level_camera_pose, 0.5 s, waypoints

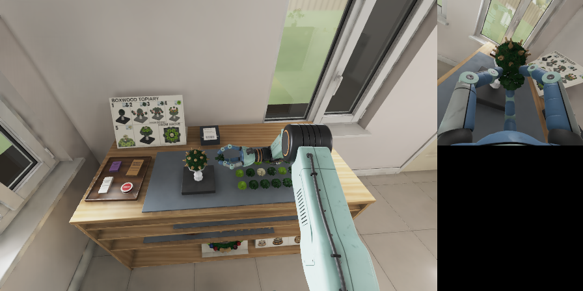R 12 578 554, -100 4 -8, -8 0 100, 33, tips 0 -22 146, 22 13 147, -22 13 146. Base. Head -20 42. Camera 1526, 0 67 74, 100 0 0
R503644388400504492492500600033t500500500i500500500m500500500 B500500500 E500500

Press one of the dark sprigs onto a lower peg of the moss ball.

R500645388400504492492500600018t500517492i474487486m525491487 E501500
